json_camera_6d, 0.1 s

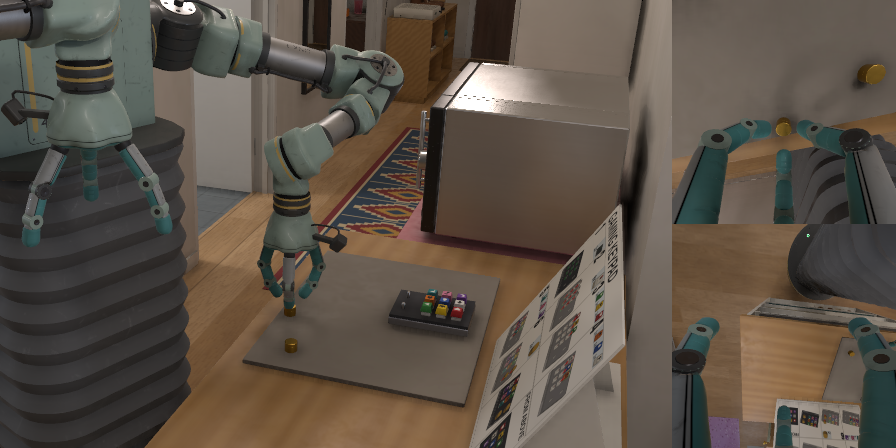R -276 -10 963, -4 92 38, 65 -27 71, 142, tips 0 -82 147, 71 41 147, -71 41 147. L -76 115 1389, -4 92 39, -2 39 -92, 33, tips 0 24 146, 21 -12 146, -21 -12 146. Base. Camera 690, 4 -92 -38
{"right": {"position": [-0.276, -0.010, 0.963], "rotation": [-0.756, -0.278, 0.593, 0.653, -0.268, 0.708], "gripper": 0.142, "thumb": [0.000, -0.082, 0.147], "index": [0.071, 0.041, 0.147], "middle": [-0.071, 0.041, 0.147]}, "left": {"position": [-0.076, 0.115, 1.389], "rotation": [0.999, 0.041, -0.005, -0.020, 0.386, -0.922], "gripper": 0.033, "thumb": [0.000, 0.024, 0.146], "index": [0.021, -0.012, 0.146], "middle": [-0.021, -0.012, 0.146]}, "base": [0.000, 0.000, 0.000]}

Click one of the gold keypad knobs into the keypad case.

{"right": {"position": [-0.276, -0.010, 0.963], "rotation": [-0.756, -0.278, 0.593, 0.653, -0.268, 0.708], "gripper": 0.142, "thumb": [0.000, -0.082, 0.147], "index": [0.071, 0.041, 0.147], "middle": [-0.071, 0.041, 0.147]}, "left": {"position": [-0.076, 0.126, 1.394], "rotation": [0.999, 0.041, -0.005, -0.020, 0.386, -0.922], "gripper": 0.033, "thumb": [0.000, 0.024, 0.146], "index": [0.020, -0.012, 0.146], "middle": [-0.021, -0.012, 0.146]}, "base": [0.000, 0.000, 0.000]}
